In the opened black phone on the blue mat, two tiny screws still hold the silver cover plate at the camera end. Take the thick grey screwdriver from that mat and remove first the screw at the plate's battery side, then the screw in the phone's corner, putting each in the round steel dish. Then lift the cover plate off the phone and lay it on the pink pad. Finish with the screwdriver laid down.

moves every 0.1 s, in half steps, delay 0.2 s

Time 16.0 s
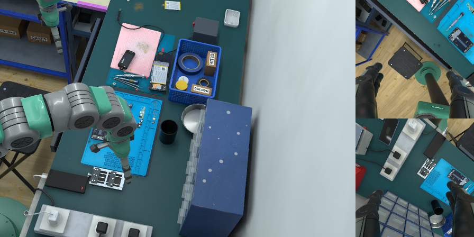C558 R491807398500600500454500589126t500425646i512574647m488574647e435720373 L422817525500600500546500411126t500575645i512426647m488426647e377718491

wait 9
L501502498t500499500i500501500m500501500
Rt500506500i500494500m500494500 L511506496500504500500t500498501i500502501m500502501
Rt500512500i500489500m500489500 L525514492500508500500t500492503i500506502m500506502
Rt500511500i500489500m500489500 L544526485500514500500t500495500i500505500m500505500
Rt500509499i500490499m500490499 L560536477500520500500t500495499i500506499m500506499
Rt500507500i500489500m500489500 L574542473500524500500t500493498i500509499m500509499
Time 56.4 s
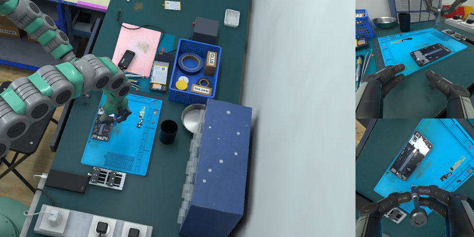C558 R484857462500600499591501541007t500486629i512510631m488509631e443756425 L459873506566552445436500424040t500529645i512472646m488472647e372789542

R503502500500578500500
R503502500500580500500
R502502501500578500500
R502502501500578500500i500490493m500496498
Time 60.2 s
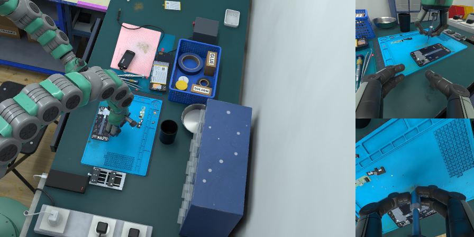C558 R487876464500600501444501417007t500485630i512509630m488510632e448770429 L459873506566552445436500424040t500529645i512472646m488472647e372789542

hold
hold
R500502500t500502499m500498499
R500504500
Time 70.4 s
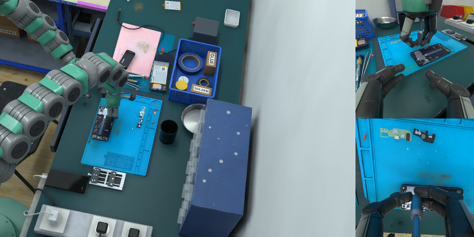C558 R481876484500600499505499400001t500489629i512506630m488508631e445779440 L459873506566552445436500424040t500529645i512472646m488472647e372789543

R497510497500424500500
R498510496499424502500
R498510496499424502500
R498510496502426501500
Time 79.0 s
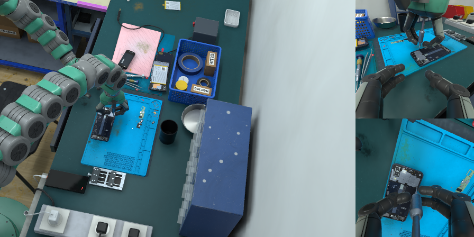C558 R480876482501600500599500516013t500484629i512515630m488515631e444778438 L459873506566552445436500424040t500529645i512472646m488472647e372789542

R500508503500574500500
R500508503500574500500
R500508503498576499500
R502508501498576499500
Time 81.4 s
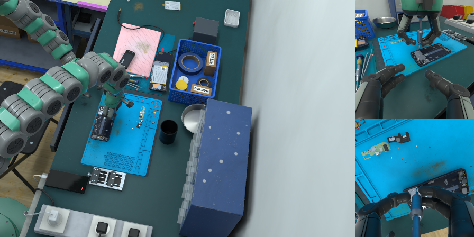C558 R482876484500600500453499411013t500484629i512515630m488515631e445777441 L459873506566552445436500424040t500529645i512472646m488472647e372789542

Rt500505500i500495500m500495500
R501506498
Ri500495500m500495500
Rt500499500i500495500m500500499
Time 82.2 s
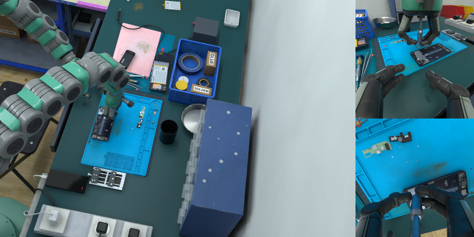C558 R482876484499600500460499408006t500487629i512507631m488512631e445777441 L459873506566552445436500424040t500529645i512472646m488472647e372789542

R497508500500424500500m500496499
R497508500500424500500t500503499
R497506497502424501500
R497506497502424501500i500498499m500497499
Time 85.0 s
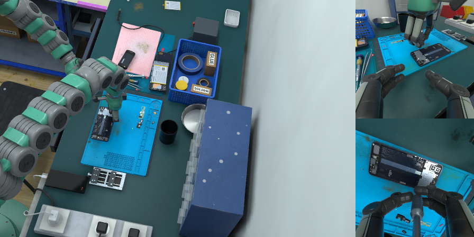C558 R482876481499600499465501594001t500490629i512507631m488509631e449784433 L459873506566552445436500424040t500529645i512472646m488472647e372789542

R500506503502424501500
R503506503502424501500
R502506504502424501500
R500506503500424500500
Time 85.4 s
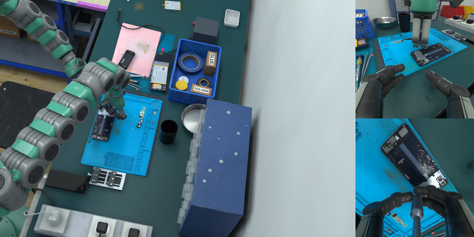C558 R482876482499600499425500566000t500490629i512506630m488508631e452789430 L459873506566552445436500424040t500529645i512472646m488472647e372789542

R500506503502424501500
R500506503500424503500
R499504504502424501500
R497504503500424500500
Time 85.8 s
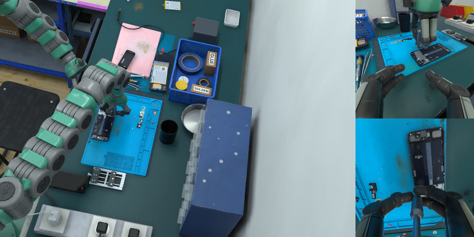C558 R483876482499600499401499511000t500490629i512505630m488508631e454798427 L459873506566552445436500424040t500529645i512472646m488472647e372789542

R497504503500424500500
R497504503500422500500
R497504503500424500500
R499504502500424500500
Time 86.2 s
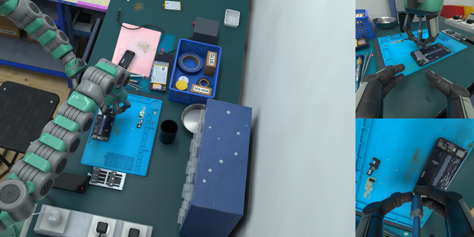C558 R482876483500600499407499463000t500490630i512505630m488508631e454801428 L459873506566552445436500424040t500529645i512472646m488472647e372789542

R499504502502438501500
R499504502502466501500
hold
hold
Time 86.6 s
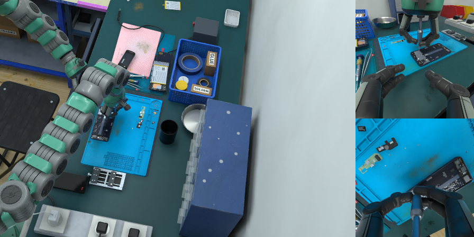C558 R482876484500600499434499425000t500489630i512505630m488508631e454802428 L459873506566552445436500424040t500529645i512472646m488472647e372789542

Rt500504498i500498499
Rt500502498i500500499m500499498
R498502499t500498499i500505500m500503499
Rt500495500i500509500m500506499
Rt500495500i500509500
Rt500496500i500507500m500505500
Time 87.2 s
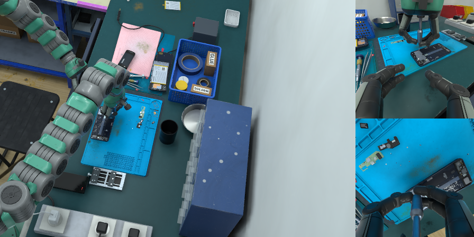C558 R482876484500600500435500424004t500488629i512508630m488510631e454802428 L459873506566552445436500424040t500529645i512472646m488472647e372789542

Rt500499500i500503500m500502500
hold
Ri500499500
hold
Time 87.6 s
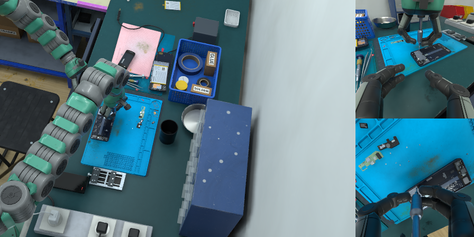C558 R482876483500600499435499424014t500484629i512515630m488515630e454802428 L459873506566552445436500424040t500529645i512472646m488472647e372789542

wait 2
R503504500500514500500
R504504498500542500500
R503502497500564500500
R501502498500572500500
R503504497498574499500
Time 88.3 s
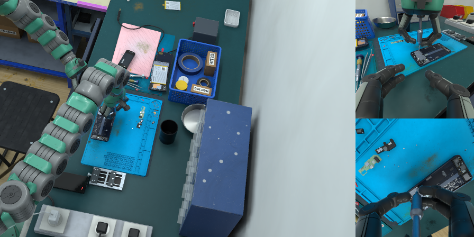C558 R482876483500600499425499433013t500484629i512515630m488515630e454802428 L459873506566552445436500424040t500529645i512472646m488472647e372789542

R501502496498576499500
R500502497500576500500
R500502497500574500500
R498502496500574500500
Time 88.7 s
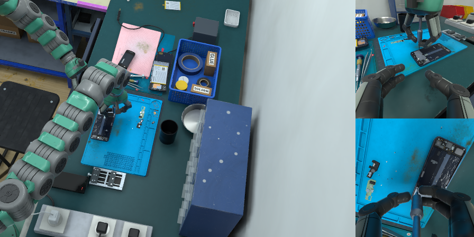C558 R482876483500600499401500489013t500484629i512515630m488515630e454799427 L459873506566552445436500424040t500529645i512472646m488472647e372789542

R497502497500574500500
R498502499498574499500
R498502499498574499500
R498502496500574500500
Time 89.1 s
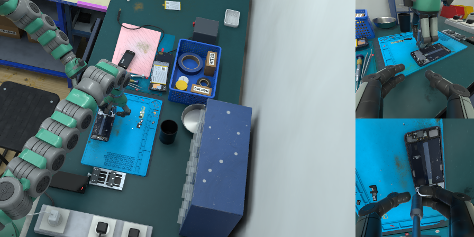C558 R482876482499600500409499542013t500484629i512515630m488515630e453794428 L459873506566551445436500424040t500529645i512472646m488472647e372789543

R498502499501574498500
R497504497498574499500
R497502500498574499500
R496502499498574499500
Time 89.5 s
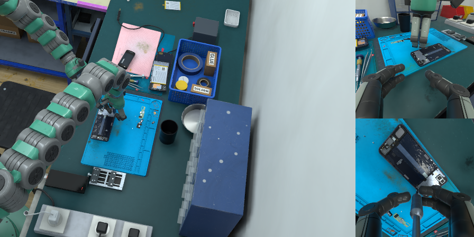C558 R482876481499600500445500584013t500484629i512515630m488515630e450787430 L459873506566551445436500424040t500529645i512472646m488472647e372789543

R497502500498574499500
R496502502498572499500
R496504502498572499500
R496504499498574499500
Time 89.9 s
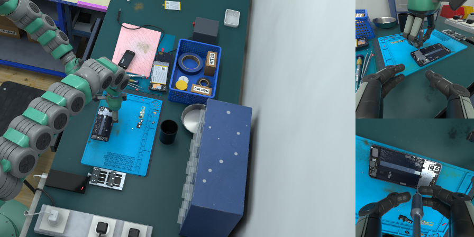C558 R481876481499600500491500600013t500484629i512515630m488515630e448782433 L459873506566551445436500424040t500529645i512472646m488472647e372789542

R496504502498574499500
R499504504500574497500
R500504503500574497500
R499504502498574499500
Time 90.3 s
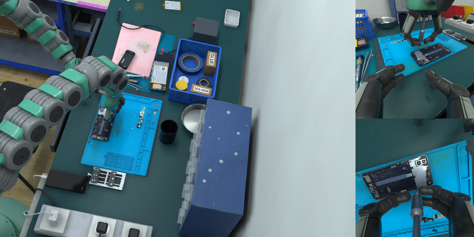C558 R480876481499600500550501587013t500484629i512515630m488515630e446778437 L459873506566551445436500424040t500529645i512472646m488472647e372789542

R496504502500574500500
R497506503500574500500
R500506503498572499500
R500506503498572499500
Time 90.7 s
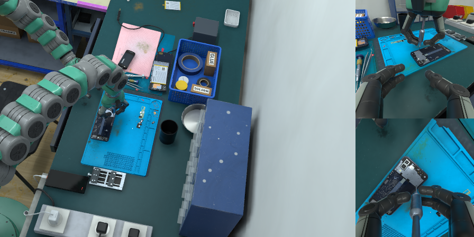C558 R480876482500600500588500547013t500484629i512515630m488515630e444777438 L459873506566551445436500424040t500529645i512472646m488472647e372789542

R499506504498574499500
R502506504500574500500
R502508504500574500500
R502508501500574500500
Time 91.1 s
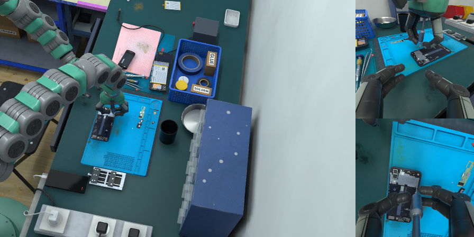C558 R480876483500600500600500495013t500484629i512515630m488515630e444776440 L459873506566552445436500424040t500529645i512472646m488472647e372789542

R502506501498574499500
R503508503498574499500
R503508503500574500500
R503508503500574500500
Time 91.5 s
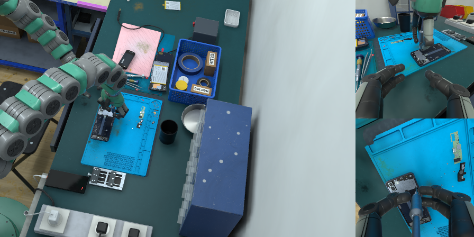C558 R480876483500600500582500443013t500484629i512515630m488515630e444776441 L459873506566552445436500424040t500529645i512472646m488472647e372789542

R504508501500574500500
R504508501500574500500
R504508501498574499500
R506508499498574499500
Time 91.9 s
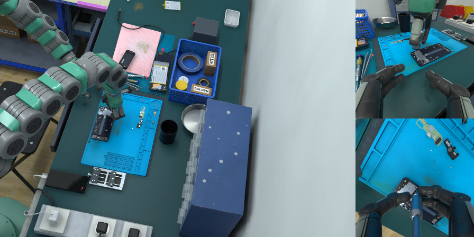C558 R480876484500600500540500408013t500484629i512515630m488515630e445776441 L459873506566552445436500424040t500529645i512472646m488472647e372789542

R504508498500572500500
R504506498500572500500
R504506498498574499500
R503508500498560499500
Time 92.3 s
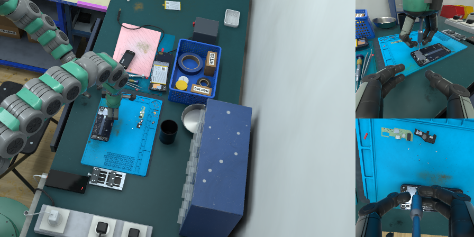C558 R481876484500600500487500401013t500484629i512515630m488515630e445777442 L459873506566552445436500424040t500529645i512472646m488472647e372789542

R503508500500532500500
hold
hold
hold
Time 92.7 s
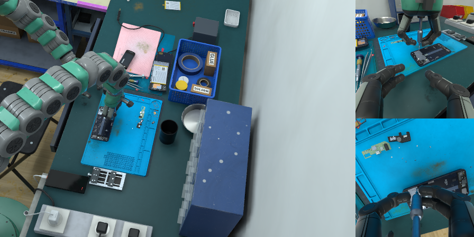C558 R482876484500600499453499412013t500484629i512515630m488515630e445777442 L459873506566551445436500424040t500529645i512472646m488472647e372789542

hold
R501506498
hold
hold
R503506500t500502500i500498500m500498500
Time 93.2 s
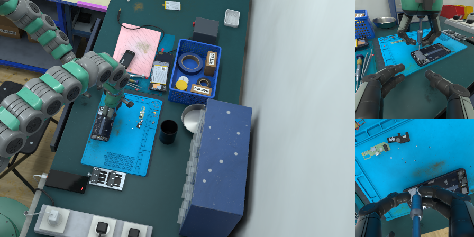C558 R482876484500600499453499412013t500484629i512515630m488515630e445777442 L459873506566551445436500424040t500529645i512472646m488472647e372789542

Rt500505500i500495500m500495500
hold
Rt500504500i500495500m500495500
Rt500499500i500495500m500501500
Ri500495500
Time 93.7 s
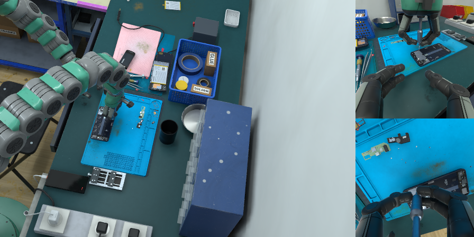C558 R482876484500600499453499412005t500489630i512510630m488511631e445777442 L459873506566552445436500424040t500529645i512472646m488472647e372789542

R501506498500494500500t500500499i500500499m500499499
R500506500500468500500t500503499i500500499m500496499
R499508502500438500500t500504498i500499498m500495498
R497506500500422500500
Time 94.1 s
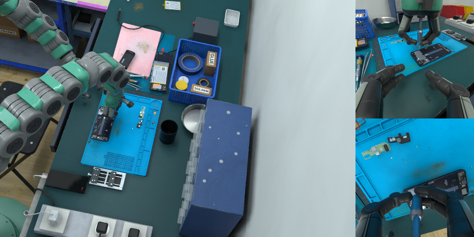C558 R482876484500600499461499408004t500488629i512508630m488511631e445777442 L459873506566552445436500424040t500529645i512472646m488472647e372789542

R498506499500418500500i500498499
R498506499500416500500
R498506499500416500500
R497508497502416501500
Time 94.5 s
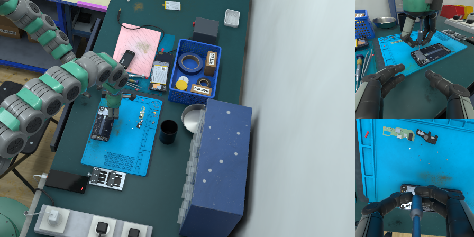C558 R481876484500600499518499402002t500489629i512507630m488510631e445777442 L459873506566551445436500424040t500529645i512472646m488472647e372789542

R498508496500418503500
R500508497499418502500
R500508497500416500500
R499508494500416500500
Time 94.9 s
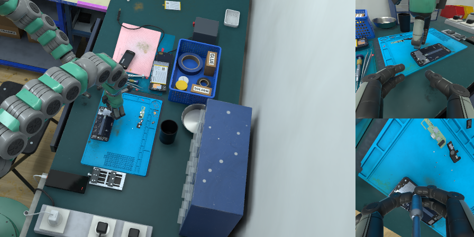C558 R480876484500600499570500429002t500489629i512507630m488510631e445777441 L459873506566552445436500424040t500529645i512472646m488472647e372789542

R499506494500416500500
R501506496499416502500
R501508496500418503500
R501508496500418503500
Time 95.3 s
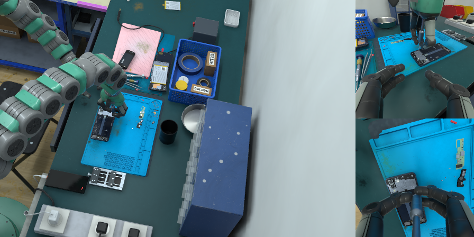C558 R480876483500600499598499481002t500489629i512507630m488510631e444777440 L459873506566552445436500424040t500529645i512472646m488472647e372789542

R502508494500416500500
R502508494500416500500
R504506495499418502500
R504506495499416502500
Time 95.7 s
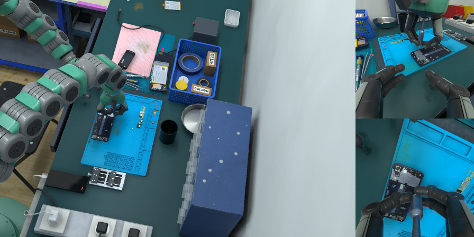C558 R480876482500600500594500533002t500489629i512507630m488510630e444777439 L459873506566551445436500424040t500529645i512472646m488472647e372789542

R504508495499416502500
R505508497502418501500
R504506498502418501500
R504506498499416502500
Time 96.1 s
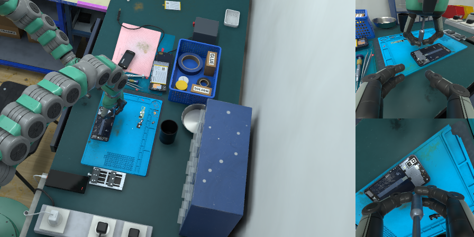C558 R481876482500600500554500584002t500489629i512507630m488510630e445778438 L459873506566552445436500424040t500529645i512472646m488472647e372789542

R505508497499416502500
R506506499500416500500
R506506499500416500500t500503499i500498499m500497499
R504506501500416500500
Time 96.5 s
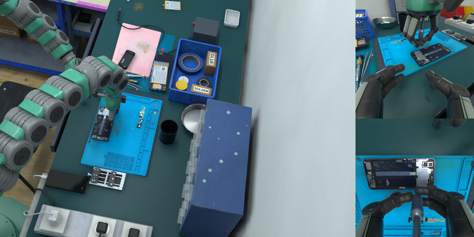C558 R481876481500600500497500600002t500490629i512507630m488510630e447780436 L459873506566552445436500424040t500529645i512472646m488472647e372789542

R504506501502416501500
R504504501500418503500
R503506503500418500500i500497499
R503506503500416500500
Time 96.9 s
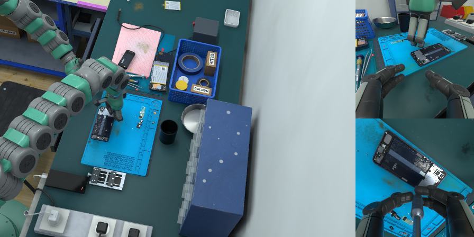C558 R482876481500600499441500581001t500490629i512507630m488510631e449785432 L459873506566552445436500424040t500529645i512472646m488472647e372789542

R502504504502416501500
R502504504502416501500
R500504503500416503500
R501504506502416501500
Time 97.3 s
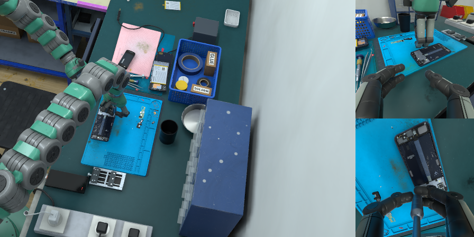C558 R483876482500600499406500533001t500490629i512506631m488509631e453793429 L459873506566552445436500424040t500529645i512472646m488472647e372789542

R500506503502418501500
R500504503502418501500
R499504502500416500500
R497502503500416500500
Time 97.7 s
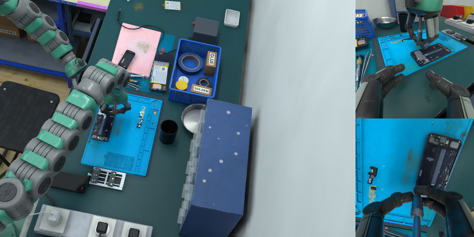C558 R483876483500600500403499474001t500490629i512506630m488509631e454800427 L459873506566552445436500424040t500529645i512472646m488472647e372789542

R497502503500416500500
R499502502500432500500
R500502500500464500500
hold
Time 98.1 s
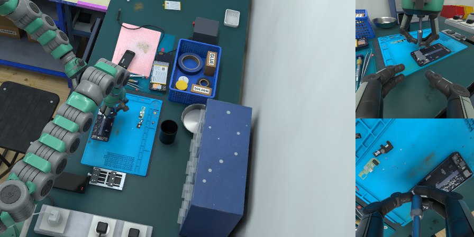C558 R482876483500600499432499427001t500490630i512506630m488509631e454802428 L459873506566552445436500424040t500529645i512472646m488472647e372789542

hold
R501502498500498500500
Rt500504498m500496498
Rt500502498i500501499m500498498
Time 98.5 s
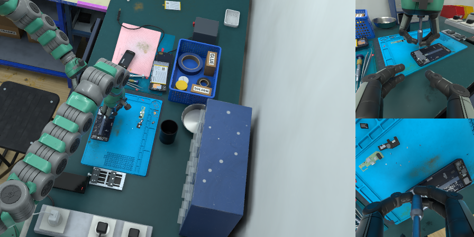C558 R482876484500600499435499424001t500490630i512506630m488509631e454802428 L459873506566552445436500424040t500529645i512472646m488472647e372789542

Rt500498499i500505500m500502499
Rt500495500i500508500m500505500
Rt500495500i500508500m500505499
Rt500496500i500506500m500505499
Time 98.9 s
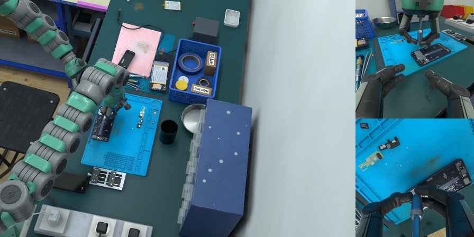C558 R482876483500600499436499423006t500487629i512510630m488511631e454802428 L459873506566552445436500424040t500529645i512472646m488472647e372789542

Rt500499500i500502500
Rm500501500
hold
hold
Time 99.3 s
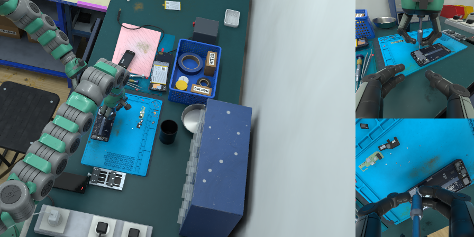C558 R482876483500600499436499423013t500484629i512515630m488515630e454802428 L459873506566552445436500424040t500529645i512472646m488472647e372789542

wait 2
R502502501500512500500
R503502500500542500500
R503502497500564500500
R503502497501572498500
R501502498501574498500
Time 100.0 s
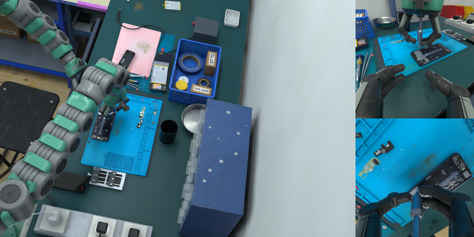C558 R482876483499600499421499438013t500484629i512515630m488515630e454801428 L459873506566552445436500424040t500529645i512472646m488472647e372789542

R500500497500574500500
R501500496498574499500
R500502497498574499500
R500502497498574499500
